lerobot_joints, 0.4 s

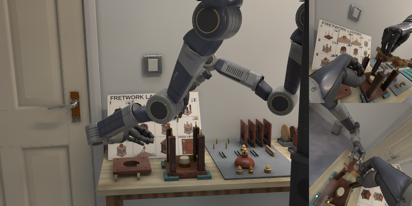R joints -14 23 -14 90 26 -77 -30, 466 62 231, 4 5 -100, 48 87 6, 1, tips 15 40 124, 23 57 125, 6 55 125, -10 43 56, -22 42 51. L joints 21 39 11 23 62 -94 -60, 502 167 145, -36 -79 -49, -83 51 -22, 11, tips 15 -34 124, 21 -60 126, 4 -60 125, -12 -60 122, -28 -62 109. Torso joints 770. Base. Camera -662 887 581, 82 -53 -21, -54 -84 -3
{"right_j1.pos": -14.3, "right_j2.pos": 23.3, "right_j3.pos": -13.8, "right_j4.pos": 89.7, "right_j5.pos": 26.1, "right_j6.pos": -76.8, "right_j7.pos": -30.3, "right_grip.pos": 1, "right_thumb_x.pos": 15.1, "right_thumb_y.pos": 40.2, "right_thumb_z.pos": 124.4, "right_index_x.pos": 23.3, "right_index_y.pos": 57.0, "right_index_z.pos": 125.2, "right_middle_x.pos": 5.6, "right_middle_y.pos": 55.3, "right_middle_z.pos": 124.9, "right_ring_x.pos": -10.2, "right_ring_y.pos": 42.7, "right_ring_z.pos": 55.9, "right_little_x.pos": -21.9, "right_little_y.pos": 41.8, "right_little_z.pos": 50.7, "left_j1.pos": 21.4, "left_j2.pos": 38.7, "left_j3.pos": 11.2, "left_j4.pos": 23.3, "left_j5.pos": 62.4, "left_j6.pos": -94.4, "left_j7.pos": -60.1, "left_grip.pos": 11, "left_thumb_x.pos": 15.1, "left_thumb_y.pos": -33.7, "left_thumb_z.pos": 124.3, "left_index_x.pos": 21.0, "left_index_y.pos": -59.7, "left_index_z.pos": 125.8, "left_middle_x.pos": 4.1, "left_middle_y.pos": -59.6, "left_middle_z.pos": 125.1, "left_ring_x.pos": -12.5, "left_ring_y.pos": -60.2, "left_ring_z.pos": 121.8, "left_little_x.pos": -27.8, "left_little_y.pos": -62.4, "left_little_z.pos": 109.4, "t1.pos": 770.3, "forward.pos": 0.0, "left.pos": 0.0, "turn_left.pos": 0.0}

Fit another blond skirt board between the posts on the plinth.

{"right_j1.pos": -16.8, "right_j2.pos": 24.2, "right_j3.pos": -14.7, "right_j4.pos": 81.6, "right_j5.pos": 25.7, "right_j6.pos": -68.7, "right_j7.pos": -30.7, "right_grip.pos": 0, "right_thumb_x.pos": 16.1, "right_thumb_y.pos": 56.6, "right_thumb_z.pos": 118.3, "right_index_x.pos": 22.2, "right_index_y.pos": 49.0, "right_index_z.pos": 122.2, "right_middle_x.pos": 5.5, "right_middle_y.pos": 47.0, "right_middle_z.pos": 121.2, "right_ring_x.pos": -10.4, "right_ring_y.pos": 43.0, "right_ring_z.pos": 55.8, "right_little_x.pos": -21.3, "right_little_y.pos": 41.4, "right_little_z.pos": 51.2, "left_j1.pos": 21.4, "left_j2.pos": 38.6, "left_j3.pos": 11.2, "left_j4.pos": 23.5, "left_j5.pos": 62.4, "left_j6.pos": -94.4, "left_j7.pos": -60.0, "left_grip.pos": 11, "left_thumb_x.pos": 15.2, "left_thumb_y.pos": -33.8, "left_thumb_z.pos": 124.3, "left_index_x.pos": 21.0, "left_index_y.pos": -59.6, "left_index_z.pos": 125.8, "left_middle_x.pos": 4.1, "left_middle_y.pos": -59.2, "left_middle_z.pos": 125.6, "left_ring_x.pos": -12.5, "left_ring_y.pos": -60.2, "left_ring_z.pos": 121.8, "left_little_x.pos": -27.8, "left_little_y.pos": -62.4, "left_little_z.pos": 109.4, "t1.pos": 770.3, "forward.pos": -0.1, "left.pos": 0.0, "turn_left.pos": 0.0}
